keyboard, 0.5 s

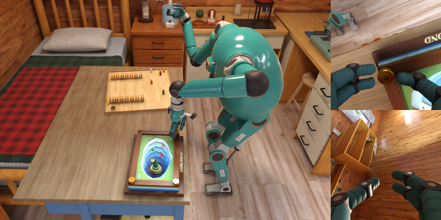R 45 577 1741, -42 -56 -72, 87 -47 -15, 20, tips 0 -20 145, 12 18 147, -12 18 147. L 56 861 921, 1 100 0, -40 0 -91, 30, tips 0 24 129, 12 -23 130, -12 -23 130. Base. Camera 1765, 0 62 78, 100 0 0

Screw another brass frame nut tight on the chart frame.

L> k1 q58 x12 thumb 0 -5 0 index 0 5 0 middle 0 6 0
